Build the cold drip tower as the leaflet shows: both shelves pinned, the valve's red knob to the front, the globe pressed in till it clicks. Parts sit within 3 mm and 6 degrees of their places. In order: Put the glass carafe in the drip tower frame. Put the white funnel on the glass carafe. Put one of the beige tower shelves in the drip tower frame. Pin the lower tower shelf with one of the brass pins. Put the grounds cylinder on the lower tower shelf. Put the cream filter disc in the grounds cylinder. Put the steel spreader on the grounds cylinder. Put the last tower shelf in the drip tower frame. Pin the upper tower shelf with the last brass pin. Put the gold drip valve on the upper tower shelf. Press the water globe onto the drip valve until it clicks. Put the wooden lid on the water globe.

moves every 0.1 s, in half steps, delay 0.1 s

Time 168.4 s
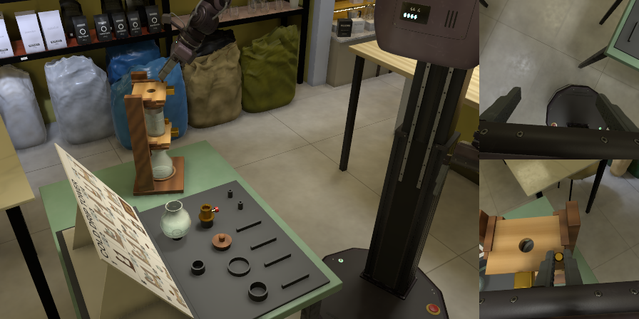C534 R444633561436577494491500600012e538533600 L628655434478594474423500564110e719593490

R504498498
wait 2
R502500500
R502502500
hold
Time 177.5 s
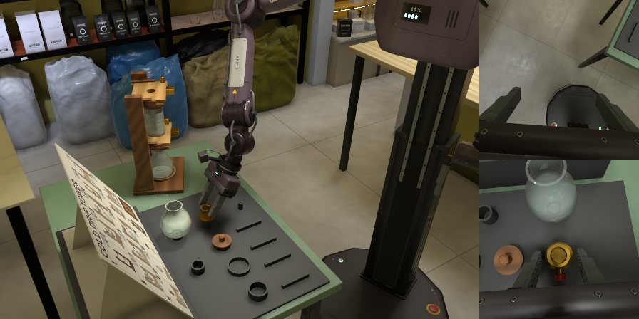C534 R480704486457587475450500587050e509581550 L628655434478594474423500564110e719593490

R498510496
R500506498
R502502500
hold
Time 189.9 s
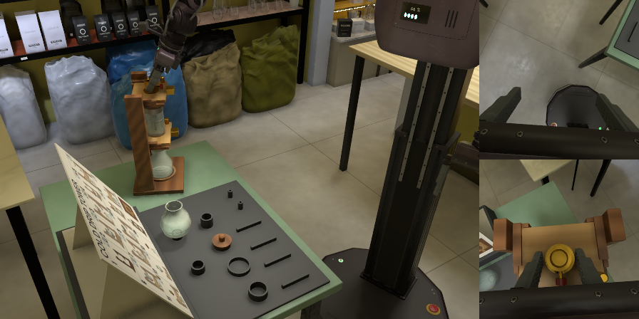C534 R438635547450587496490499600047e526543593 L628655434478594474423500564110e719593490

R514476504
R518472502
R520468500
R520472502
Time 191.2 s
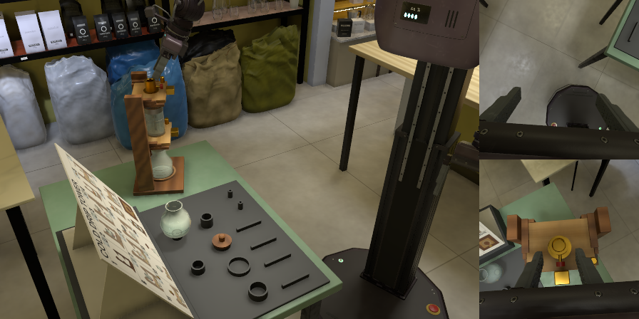C534 R444626546450587495490500599047e531540597 L628655434478594474423500564110e719593490

R534496456500496500519
R542498440500494502500
R548500432500492500500
R550506430500492500500
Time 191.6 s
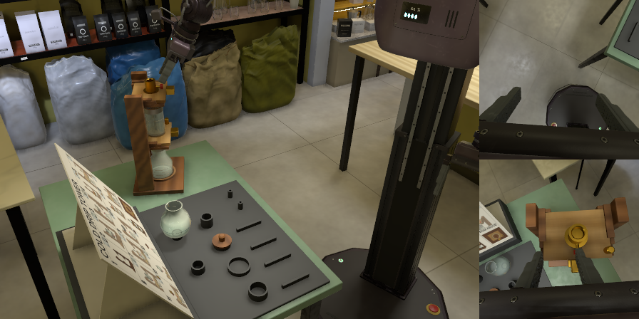C534 R450625537450586494487499599047e530540596 L628655434478594474423500564110e719593490

R546516430500492500500
R538528432500492498500
R530540436500492498500
R524552436500490498500
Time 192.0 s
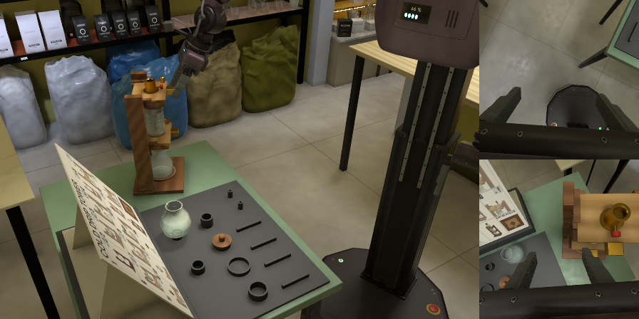C534 R460629522451587491481499598066e525543592 L628655434478594474423500564110e719593490

R520562434500490498500
R518566432500492498500
R516566430500492498500
R512564432500492498500
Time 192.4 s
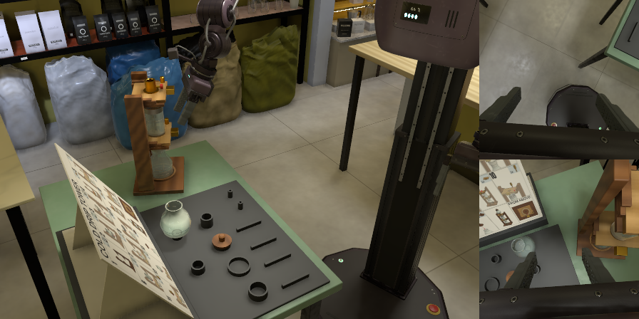C534 R464643508453588488474500597066e516550582 L628655434478594474423500564110e719593490

R510564434500492498500
R512564434500492498500
R514564434500492498500e476538436
R514562436500492500500
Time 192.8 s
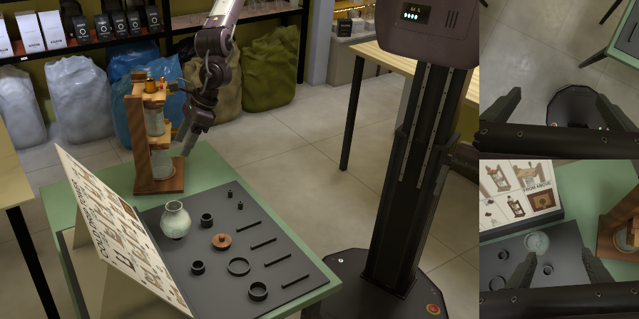C534 R466658493456589486469500595066e509560569 L628655434478594474423500564110e719593490

R512558438500492500500
R508558450500494498500
R502554460500494500500
R496548472500496500500
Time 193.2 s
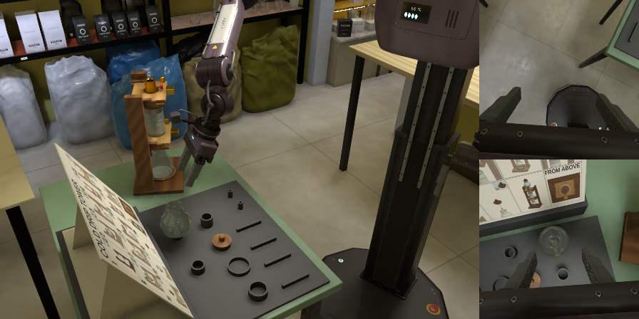C534 R467671479458589484464500593066e506569555 L628655434478594474423500564110e719593490

R492542484
R488532490
R490524496
R494514498e498504484
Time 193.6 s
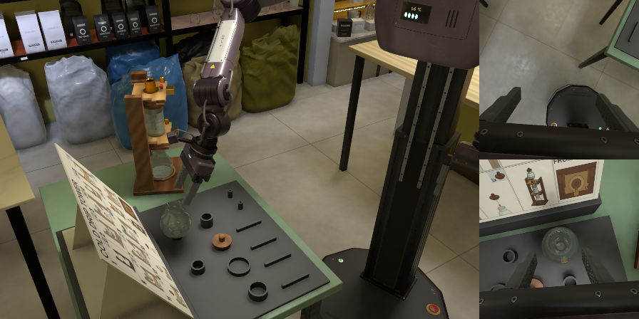C534 R465681475458589483462500592066e506575548 L628655434478594474423500564110e719593490

R496508500
hold
hold
hold
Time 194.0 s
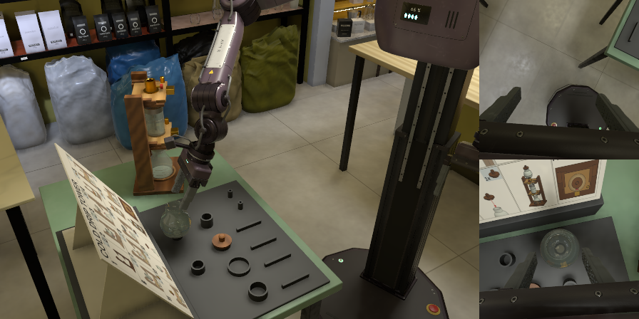C534 R464684474458589483462500592066e506575546 L628655434478594474423500564110e719593490

R500500500
R498502498
R496506498
R494510496
R492514496
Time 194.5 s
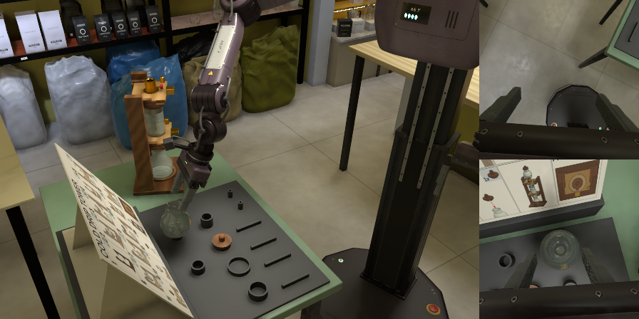C534 R463685474458589483462500592066e506576545 L628655434478594474423500564110e719593490

R492516496
R492518498
R492516498
R494510498
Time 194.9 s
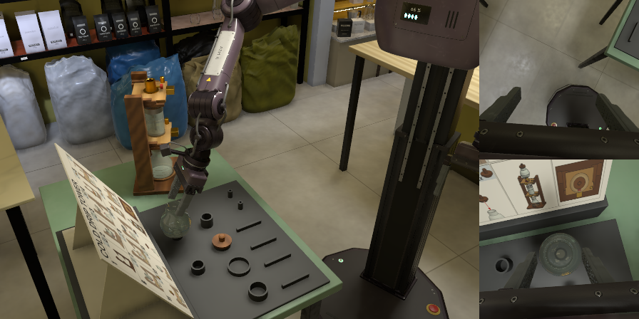C534 R460690473458589483462500592066e507579541 L628655434478594474423500564110e719593490

R498504498
R500500500
hold
hold
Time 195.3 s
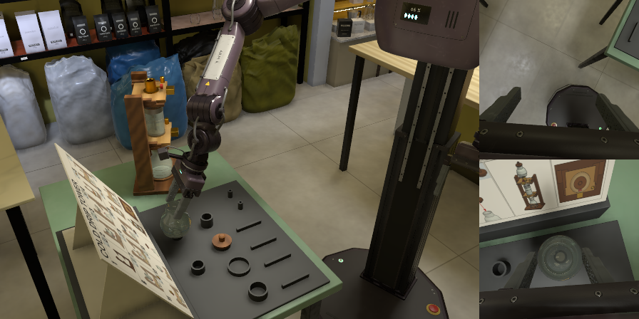C534 R459691473458589483462500592066e507580541 L628655434478594474423500564110e719593490

R502498502498500500460
R502498502498500500460
R502498500500500500460
hold
hold
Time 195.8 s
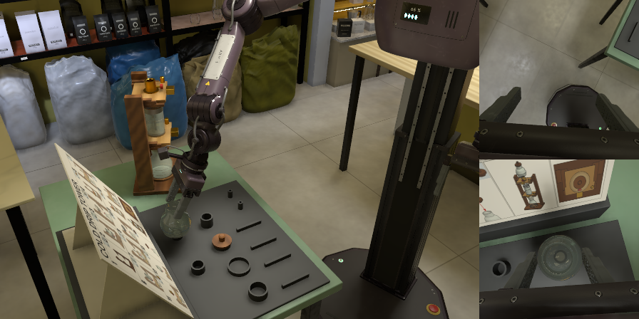C534 R459691473458589482462500592066e507580541 L628655434478594474423500564110e719593490

R502498500500500502460
R502498502500500502460
R502498502500500500490
R502498502500500500490
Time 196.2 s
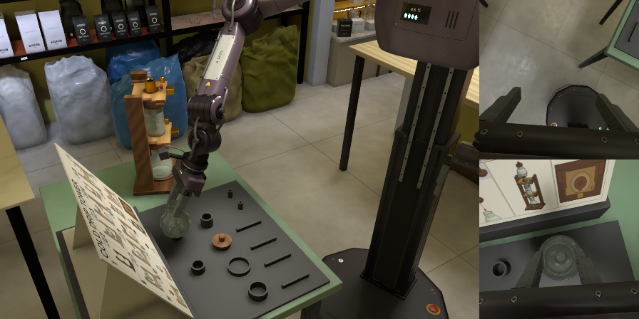C534 R459691473458589483462500592045e507580541 L628655434478594474423500564110e719593490

R502498500500500500490
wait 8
R500496500
R500492498
R500484498
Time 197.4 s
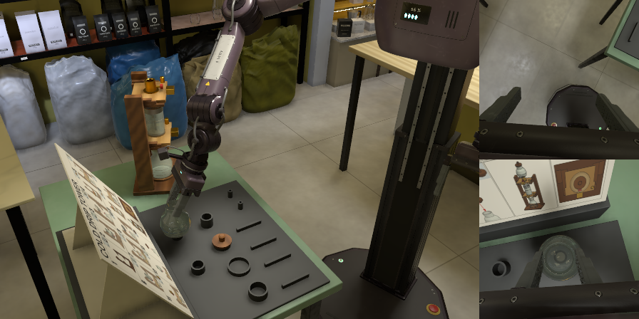C534 R459691473458589483462500592045e507580541 L628655434478594474423500564110e719593490

R502476500
R502470502
R504466502
R504458506
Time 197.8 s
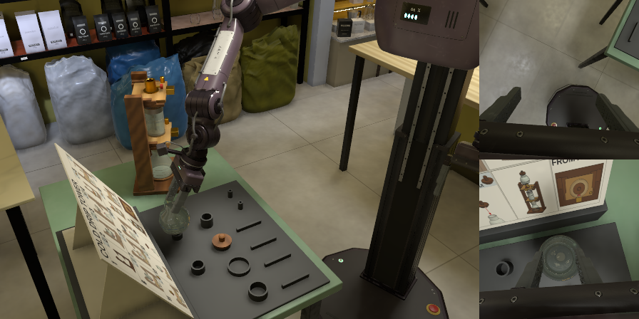C534 R459687473458589482462500592045e507578543 L628655434478594474423500564110e719593490

R502448506
R500440510e492468522
R502436514500502500500
R502428518500504500500
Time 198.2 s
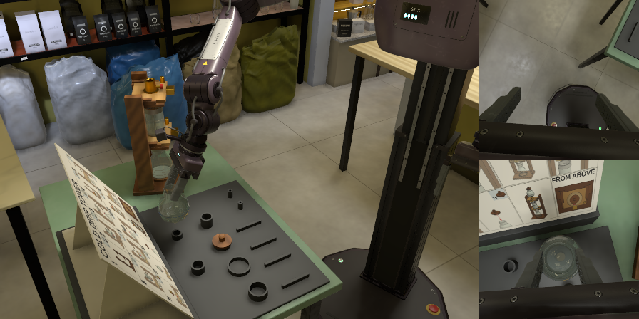C534 R459676474458589482462500592045e505572548 L628655434478594474423500564110e719593490

R502420522500504500500
R504416526500504500500
R504416532500504500500
R504416532500504500500
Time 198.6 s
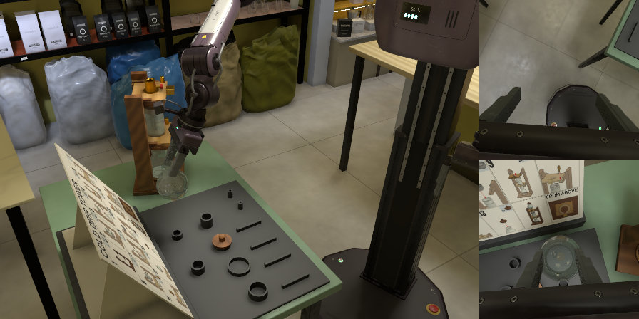C534 R459660479458589483465501594045e505565557 L628655434478594474423500564110e719593490

R504416530500504500500
R502418532502506500500
R498422536502506500500
R494428542500506500500
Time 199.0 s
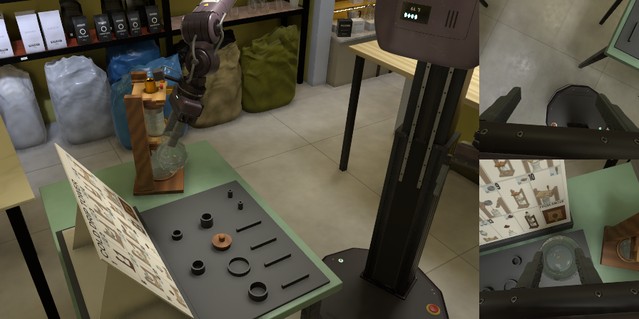C534 R459642486457589485468500595045e507558566 L628655434478594474423500564110e719593490

R490430548500506500500
R488432552500506500500
R486432554500508500500
R490434556500508500500
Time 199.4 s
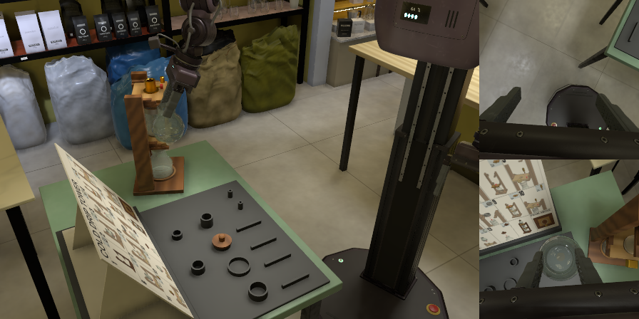C534 R457627496457589487472500596045e511552574 L628655434478594474423500564110e719593490

R490432554500508500500
R488434556500508500500
R486436560500508500500
R484440562500508500500
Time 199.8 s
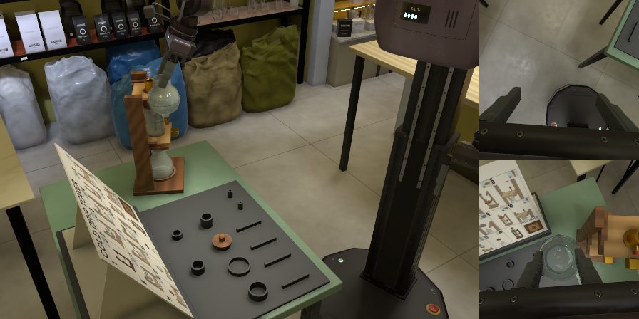C534 R453613509456589490478500598045e515548582 L628655434478594474423500564110e719593490

R484444562502506500500
R484456558502506500500
R484466554500506502500e518502520
R480480556500506502500 Le500502498
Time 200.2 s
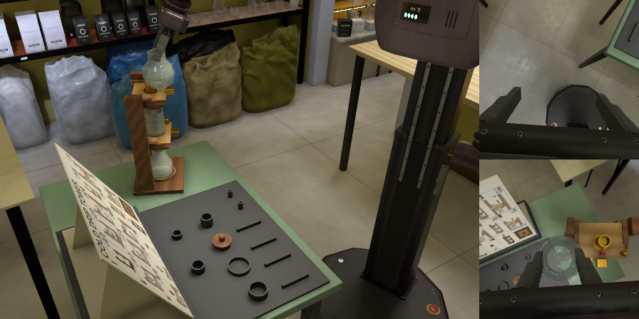C534 R449601522456590492483500599045e520546587 L628655434478594474423500564110e719593490

R478490558500506500500e518500520
R476494558500506500500
R476496556
R478498552500504502500
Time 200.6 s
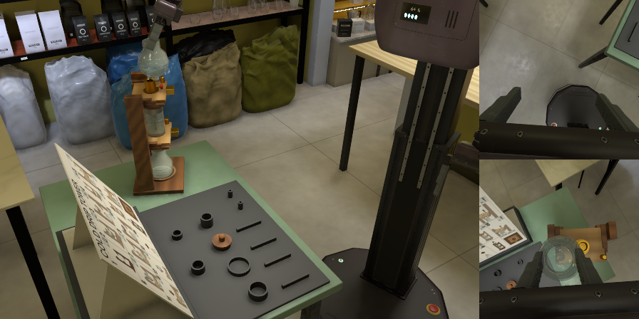C534 R443599536455589494488500599045e525546592 L628655434478594474423500564110e719593490

R482500546500506502500
R486504536
R490508528
R496508516500502500500
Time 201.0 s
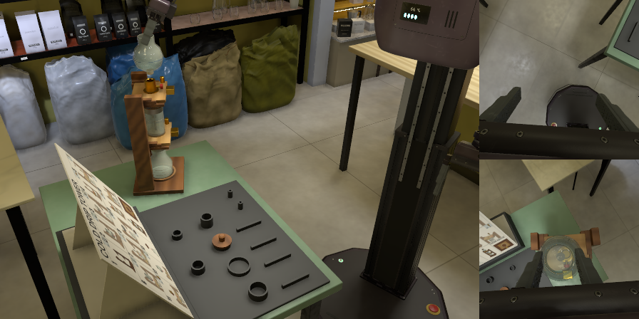C534 R439600544455589495490500600045e526545594 L628655434478594474423500564110e719593490

R500508508
R502506500
R502502500
R504500500
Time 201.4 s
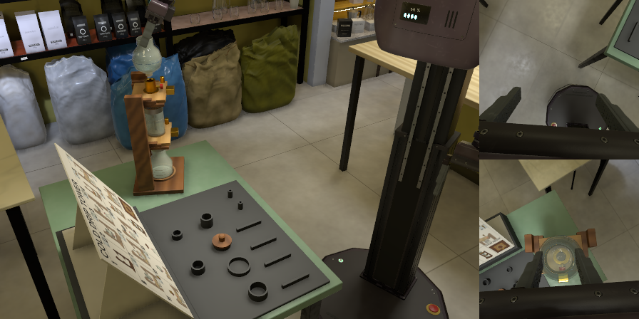C534 R437602547455589496491500600045e527545594 L628655434478594474423500564110e719593490

hold
hold
hold
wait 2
R504500500
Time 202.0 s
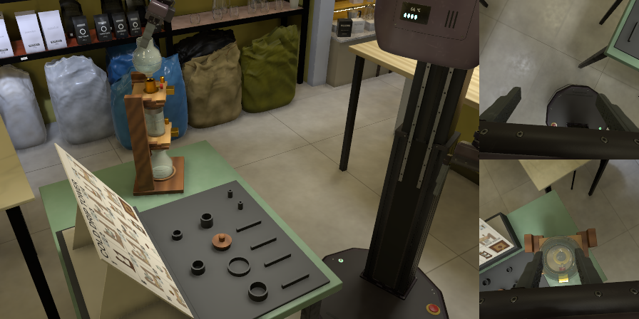C534 R437602547455589496491500600045e527545594 L628655434478594474423500564110e719593490

R504504502
R504506502
R504506502
R504506502
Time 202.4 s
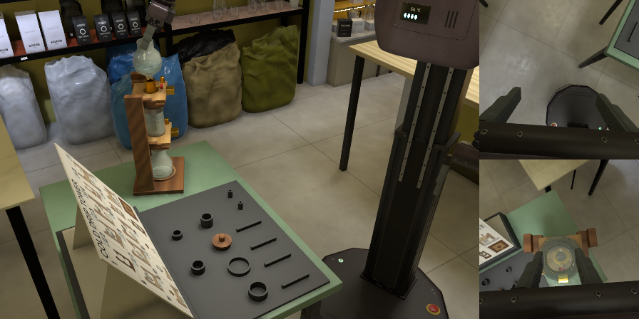C534 R437604547455589496491500600045e527545594 L628655434478594474423500564110e719593490

R504504502
R504504500
R504504500
R504506500
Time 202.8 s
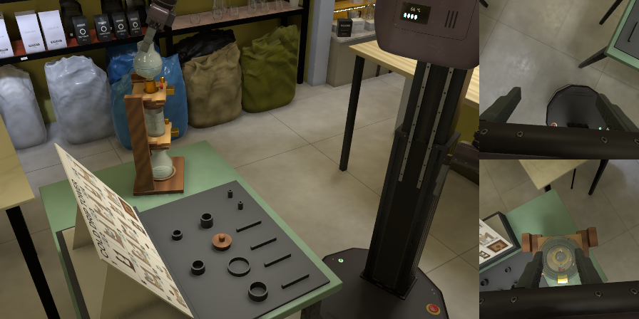C534 R438606547455589496491500600045e527545594 L628655434478594474423500564110e719593490

R504506500
R504506502
R504506500
R504504500
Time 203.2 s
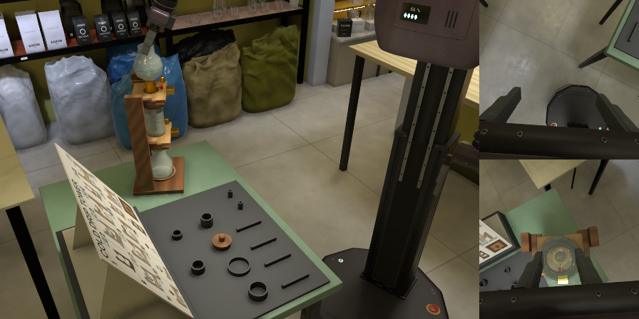C534 R438608547455589496491500600045e528545595 L628655434478594474423500564110e719593490

R504502500
R504504500
R504506500
R502496500
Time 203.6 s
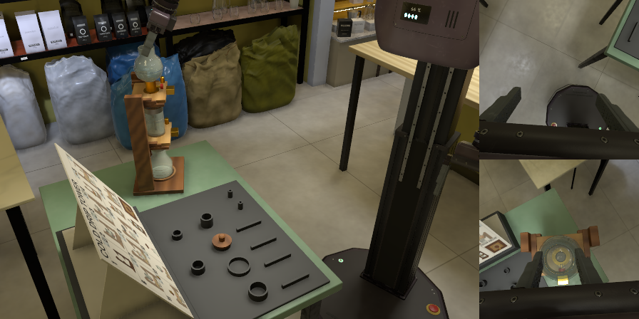C534 R438608547455589496491500600045e528544595 L628655434478594474423500564110e719593490

hold
hold
R504496500
hold
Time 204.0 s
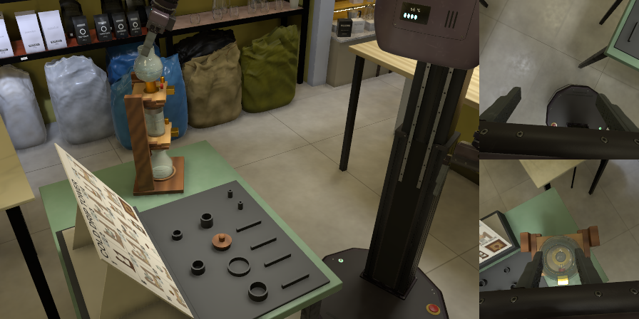C534 R438608547455589496491500600045e527545595 L628655434478594474423500564110e719593490

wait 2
R504494500
hold
R504492500
R504490500
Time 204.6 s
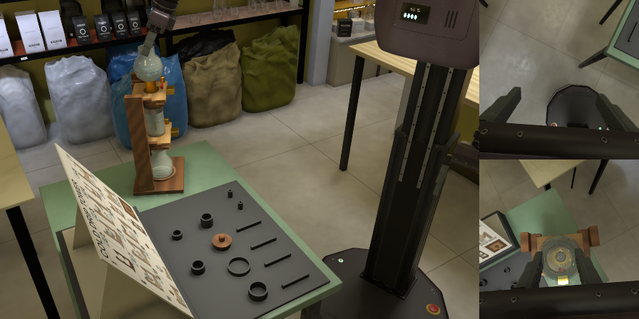C534 R438608547455589496491500600045e528545595 L628655434478594474423500564110e719593490

hold
hold
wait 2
R504500500
R504502500
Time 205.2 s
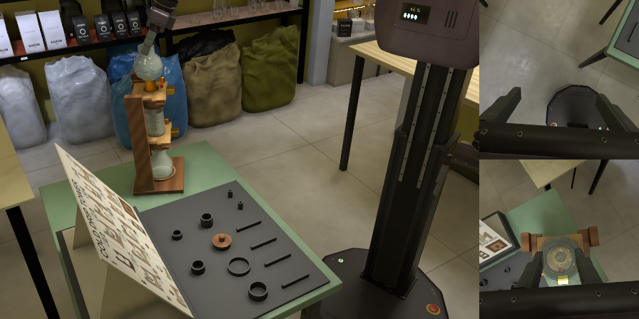C534 R438608547455589496491500600045e528545595 L628655434478594474423500564110e719593490

R504502500
R504500498
hold
R504500500
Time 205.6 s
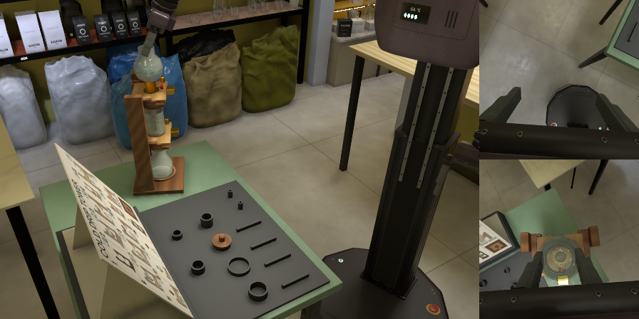C534 R438608547455589496491500600045e527544595 L628655434478594474423500564110e719593490

R504502500
hold
R504498500
hold
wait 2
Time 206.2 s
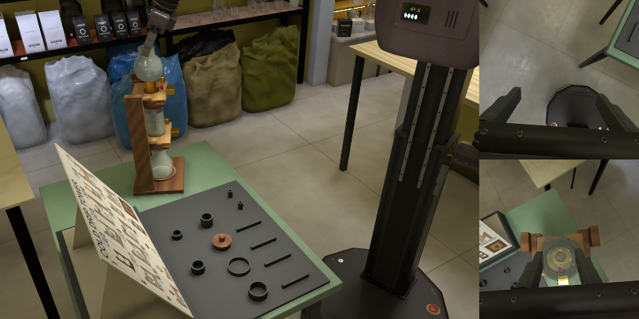C534 R438608547455589496491500600045e528544595 L628655434478594474423500564110e719593490

hold
hold
R504498500500500500515
hold
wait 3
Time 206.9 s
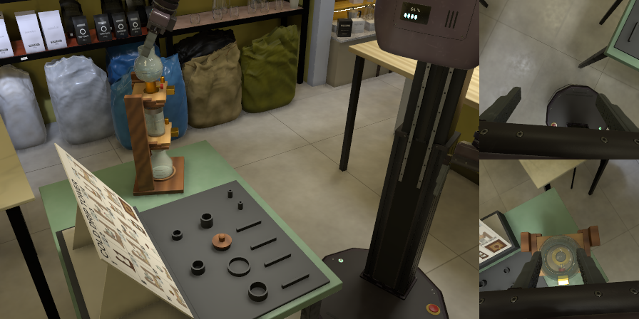C534 R438609547455589496491500600057e528544595 L628655434478594474423500564110e719593490

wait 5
R504496500
R504492500
R506488502
R510484504
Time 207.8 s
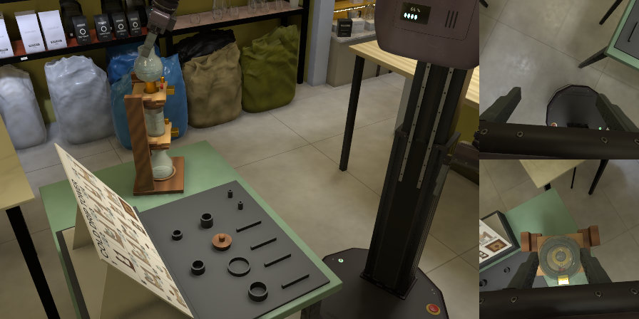C534 R438608547455589496491500600060e528544595 L628655434478594474423500564110e719593490

R514480502
R516474500
R514470500
R514472500
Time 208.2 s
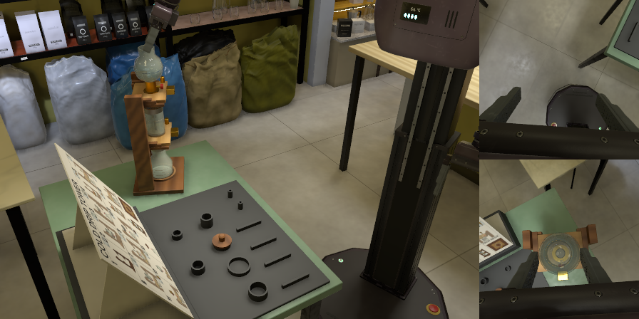C534 R440604547455589496491500600060e529544596 L628655434478594474423500564110e719593490

R512480500
R510488500
R508492500
hold
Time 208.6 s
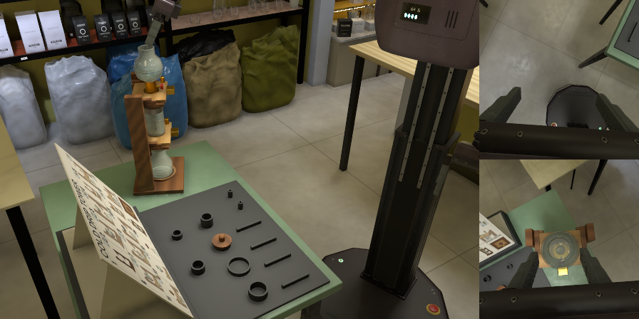C534 R442600547455589496491500600060e530544596 L628655434478594474423500564110e719593490

hold
R508498494500498500500
R516498488
R530498478500496502500e510488506
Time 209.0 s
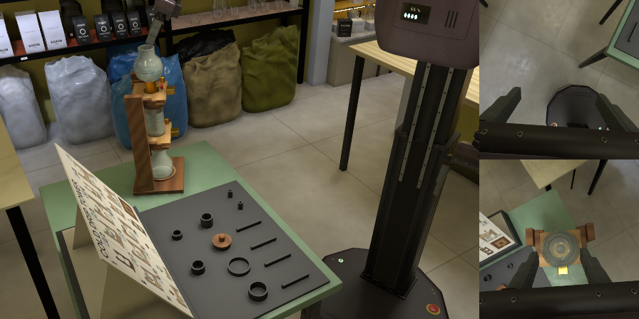C534 R443600546455589496490500600060e530544596 L628655434478594474423500564110e719593490

R542498468500494504500
R556498460498492504500
R564498454498492504500e518482510
R566508450500490504500
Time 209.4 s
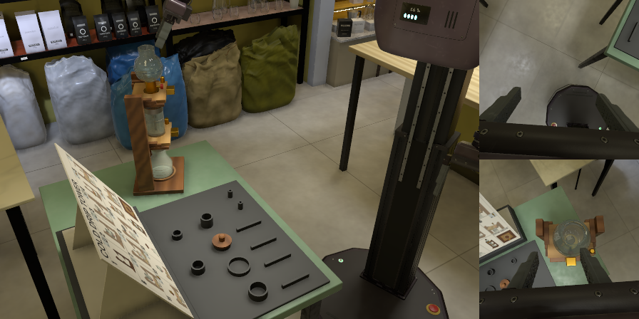C534 R451600540453588493486500599060e533542598 L628655434478594474423500564110e719593490

R564522446500490504500
R556538446498490502500
R550552446498490502500
R544564448498490502500
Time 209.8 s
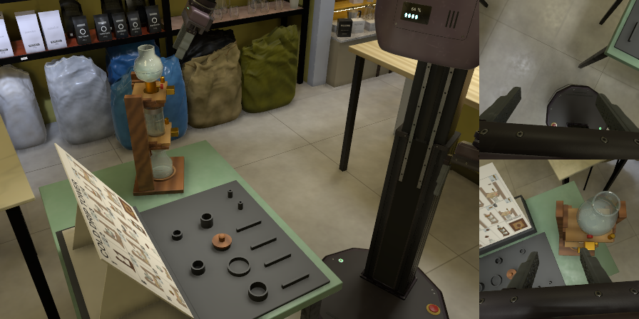C534 R465606527451587489478500598060e534540599 L628655434478594474423500564110e719593490

R540576448498492502500
R538580450500492502500
R538580450500490502474
R538578450498490502500
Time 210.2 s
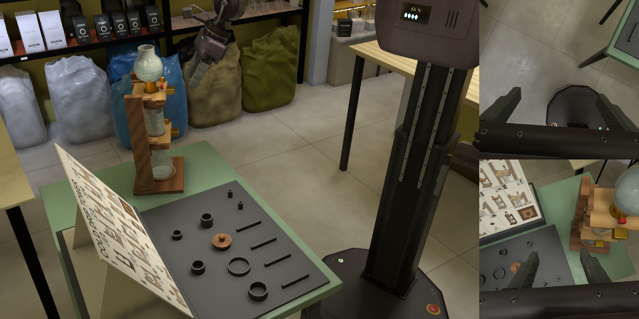C534 R472621517451586486473500596060e529541595 L628655434478594474423500564110e719593490

R542576448498492502500
R542576446500492502500
R540578444500492502500
R540580442498492502500
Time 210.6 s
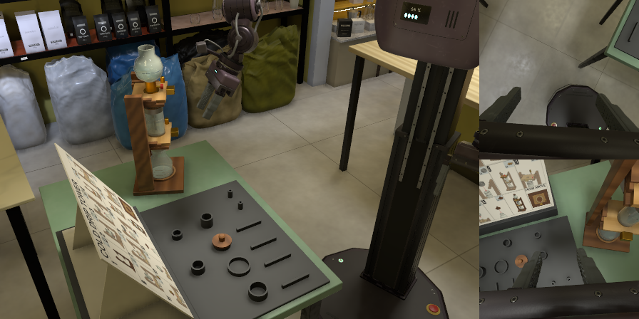C534 R482641504451585482466500594036e517549584 L628655434478594474423500564110e719593490

R538580444498490502500
R538580448500490502500
R536580450500492502500
R536578450498492502500e478552442
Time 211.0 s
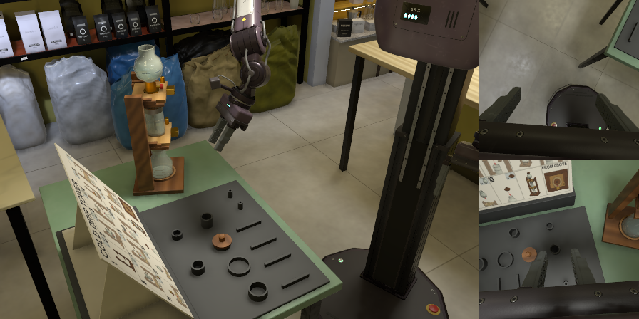C534 R488657493451585479460500592034e512558575 L628655434478594474423500564110e719593490

R536574448498490502500
R536574448498490502500
R536578450500492502500
R530576452500492502500
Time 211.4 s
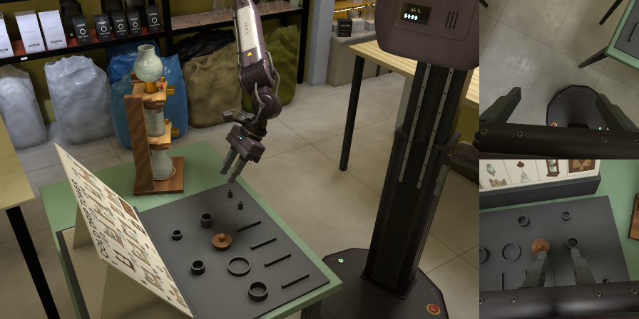C534 R496674482451584475455500589034e508570562 L628655434478594474423500564110e719593490

R522572456498492502500
R512564462
R502556468500496500500e508534450
R492548474
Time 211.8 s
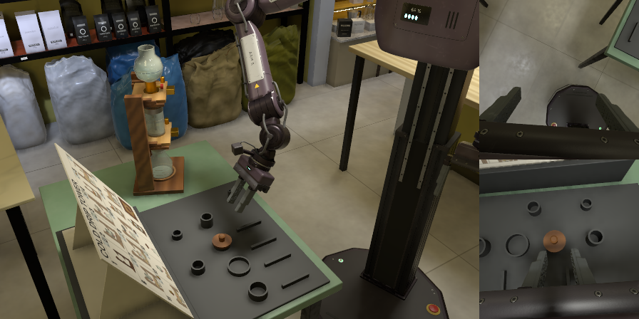C534 R500692471452583473450500587034e510584547 L628655434478594474423500564110e719593490

R484544480
R484534486
R486522492
R490514496
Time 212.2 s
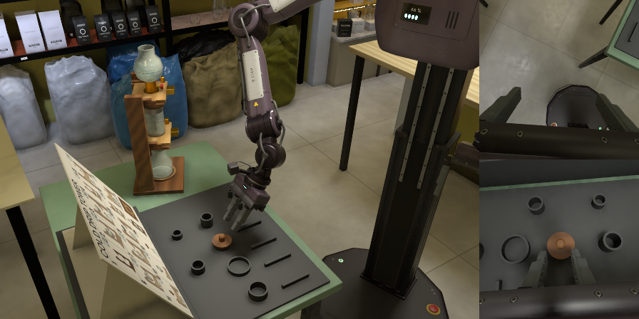C534 R497701467452583472450500586034e512588542 L628655433478594474423500564110e719593490

R494508498
R498502500
R500500500
hold
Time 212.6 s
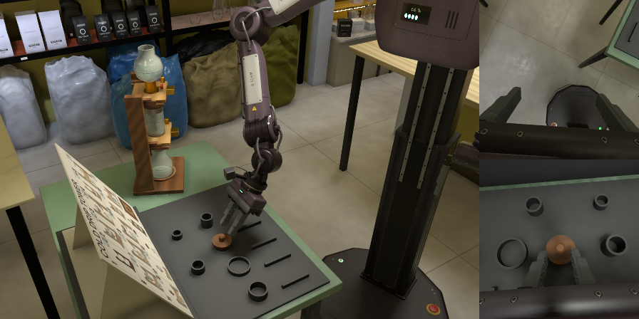C534 R495703467452583472449500586034e512589540 L628655434478594474423499564110e719593490

hold
R500500500
R498504500
R496508498
R494512496
R492516496
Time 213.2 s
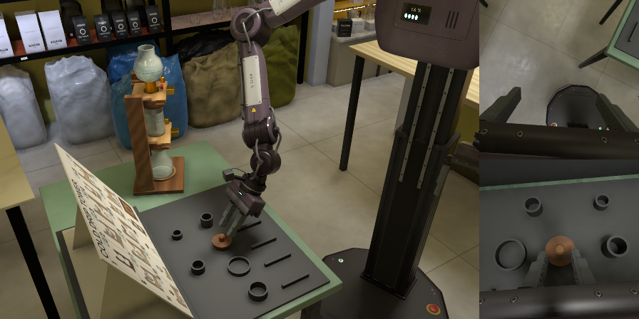C534 R495704466452583472449500586034e513590540 L628655434478594474423499564110e719593490

R492518498
R492514498
R492510498
R496508498
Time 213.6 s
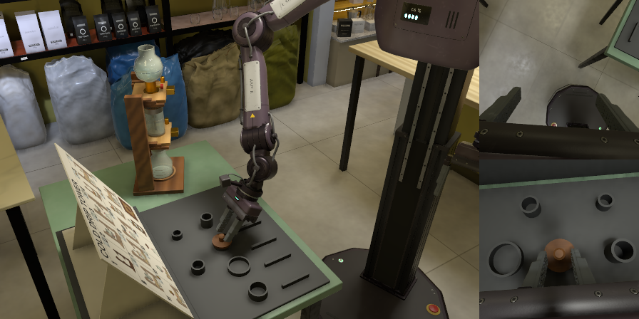C534 R492708465452583472449500586034e514592537 L628655433478594474423499564110e719593490

R498504500
R500500502
hold
R500498502500500502466
